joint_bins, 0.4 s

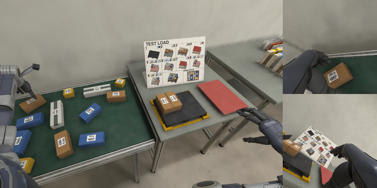R joints 4 21 68 103 67 -105 -71, 430 -355 173, 64 30 -71, 64 30 71, 96, tips 15 -12 123, 21 106 124, 4 106 125, -13 107 122, -28 104 102. L joints 57 68 -45 35 24 -61 29, 545 692 99, 0 -1 -100, -52 -86 1, 76, tips 15 -1 125, 21 -92 126, 4 -93 125, -13 -93 122, -27 -93 108. Torso joints 581. Base. Camera 111 16 642, 68 8 -73, 12 -99 0

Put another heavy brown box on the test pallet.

129 129 128 127 127 128 128 255 128 128 128 128 128 128 128 128 128 128 128 128 128 128 128 128 128 128 129 128 127 129 202 128 128 128 128 128 128 128 128 128 128 128 128 128 128 128 128 118 148 128
